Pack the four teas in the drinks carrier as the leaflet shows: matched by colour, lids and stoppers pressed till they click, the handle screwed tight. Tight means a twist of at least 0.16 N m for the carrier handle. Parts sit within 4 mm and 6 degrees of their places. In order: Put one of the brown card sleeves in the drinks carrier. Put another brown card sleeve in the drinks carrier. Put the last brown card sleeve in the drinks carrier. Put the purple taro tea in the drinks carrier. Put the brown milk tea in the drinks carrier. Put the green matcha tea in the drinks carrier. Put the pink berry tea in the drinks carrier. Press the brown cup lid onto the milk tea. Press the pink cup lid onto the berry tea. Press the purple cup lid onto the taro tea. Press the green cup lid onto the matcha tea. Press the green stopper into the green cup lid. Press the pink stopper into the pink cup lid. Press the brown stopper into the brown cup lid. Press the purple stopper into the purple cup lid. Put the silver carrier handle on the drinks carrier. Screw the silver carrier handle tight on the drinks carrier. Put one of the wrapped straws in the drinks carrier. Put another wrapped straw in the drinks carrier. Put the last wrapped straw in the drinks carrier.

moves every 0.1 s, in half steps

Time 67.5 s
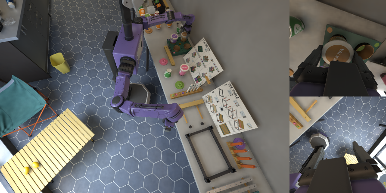C566 R532710299500600500484500401094e458689321 L613789579500600500536500407094e550700535

L499458502
L493430505500498500500
L482414511501494498500
L459424527502484497500
L432448546502474497500e485422489
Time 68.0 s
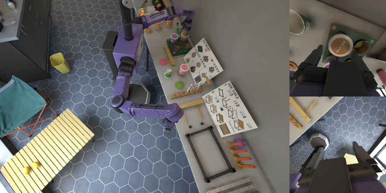C566 R532710298500600500484500401094e458689321 L609776582501600501540500408094e549689534

L405476565503464495500e483432497
L389492577503458495500e481442505
R501498503 L381500584503456495500e476448514
L379502583504454493500e476456521
L378504584506454494500e476464526
